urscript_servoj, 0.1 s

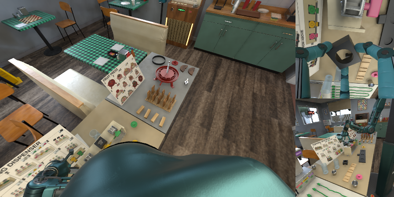R joints -66 11 106 -32 -92 -132, 288 335 204, 0 1 -100, -99 -17 0, 56, tips 0 -38 152, 28 16 151, -34 20 152. Torso joints 839. Base. Head -25 55. Camera 95 -30 924, 52 -24 -82, -42 -91 0
servoj([-1.1602, 0.1956, 1.8517, -0.5603, -1.6025, -2.2966])
rq_move(158)
set_thumb([0.000, -0.038, 0.152])
set_index([0.028, 0.016, 0.151])
set_middle([-0.034, 0.020, 0.152])
set_torso([0.839])
set_base([0.000, 0.000, 0.0000])
set_head([-0.4375, 0.9589])

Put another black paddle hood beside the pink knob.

servoj([-1.1249, 0.1878, 1.8752, -0.6082, -1.6784, -2.2268])
rq_move(184)
set_thumb([0.000, -0.027, 0.149])
set_index([0.025, 0.013, 0.150])
set_middle([-0.023, 0.010, 0.149])
set_base([0.000, 0.000, 0.0002])
